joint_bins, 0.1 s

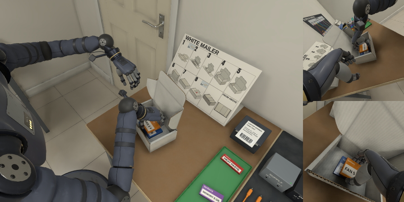R joints 29 13 -46 104 2 -91 50, 528 -48 839, 0 1 -100, 100 -6 0, 63, tips 15 6 125, 21 84 125, 4 84 125, -13 84 122, -28 80 109. L joints 45 47 -46 99 93 -62 -40, 525 143 934, 6 -20 -98, -28 94 -21, 40, tips 15 -19 125, 21 -74 125, 4 -74 125, -13 -75 122, -27 -77 109. Torso joints 704. Base. Camera 245 -478 1569, 37 55 -75, 84 -55 1

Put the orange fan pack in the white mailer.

127 128 128 128 127 129 128 127 128 128 128 128 128 128 128 128 128 128 128 128 128 128 128 128 128 128 128 128 128 128 105 128 128 128 128 128 128 128 128 128 128 128 128 128 128 128 128 128 128 128
